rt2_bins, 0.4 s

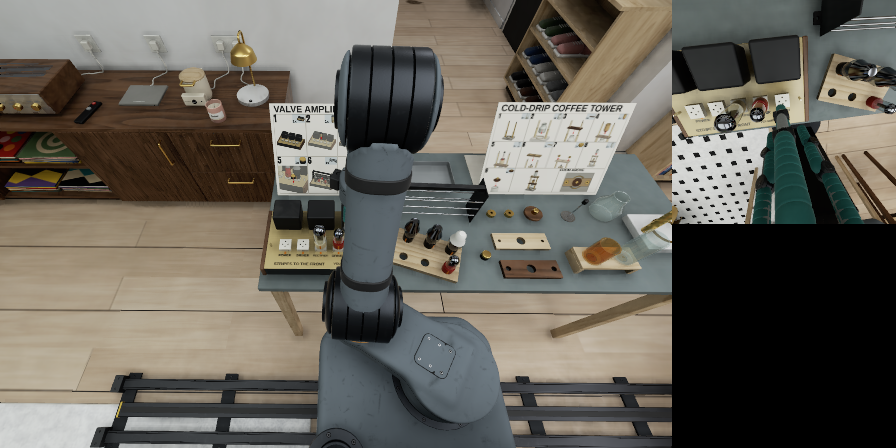R 408 117 176, 1 1 -100, 59 -80 0, 43. Base. Camera 9 169 828, 53 0 -85, 1 -100 0

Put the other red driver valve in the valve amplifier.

0 119 69 127 128 128 79 176 128 128 128
